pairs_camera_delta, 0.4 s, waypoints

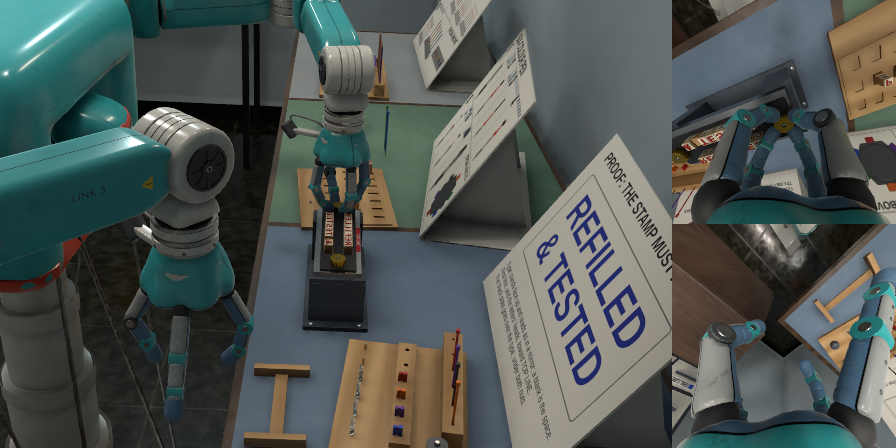R -142 127 781, -5 87 49, 100 4 2, 57, tips 0 -35 123, 96 0 109, 0 35 123, -95 0 110. L 5 -33 1230, -5 87 49, -38 -47 80, 17, tips 0 15 123, 15 0 123, 0 -15 123, -15 0 123. Base. Camera 678, 5 -87 -49

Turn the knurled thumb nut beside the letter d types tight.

R: position x=+0 y=+0 z=+0 grip=+1 thumb thumb_x=+0 thumb_y=+0 thumb_z=+0 index index_x=+0 index_y=+0 index_z=+0 middle middle_x=+0 middle_y=+0 middle_z=+0 ring ring_x=-2 ring_y=+0 ring_z=-2 | L: position x=+0 y=-3 z=-2 rotation rx=-0.1 ry=-1.8 rz=-0.9 grip=-15 thumb thumb_x=+0 thumb_y=-3 thumb_z=-2 index index_x=-4 index_y=+0 index_z=-2 middle middle_x=+0 middle_y=+4 middle_z=-2 ring ring_x=+4 ring_y=+0 ring_z=-2 | base forward=+0 left=+0 turn_left=+0.0
